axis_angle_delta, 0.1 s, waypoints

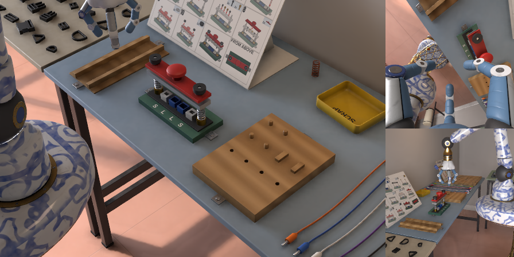R 402 116 233, 0 -1 -100, 46 -89 1, 60, tips 0 -38 139, 33 19 140, -33 19 139. Base. Camera -204 -871 988, 47 57 -67, 74 -67 -5

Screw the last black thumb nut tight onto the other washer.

done
